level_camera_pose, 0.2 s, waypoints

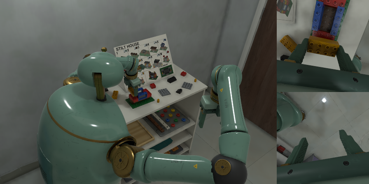R 285 608 601, 0 100 0, 100 0 10, 73. L -18 818 1075, 5 98 19, 52 14 -84, 63. Base. Camera 926, 1 61 79, 100 -2 0
R571652400500600500600500510073 L496705519505598519552514416063 B500500500

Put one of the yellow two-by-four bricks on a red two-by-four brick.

R571652400500600501600500510073 L496707519505598519552514416052
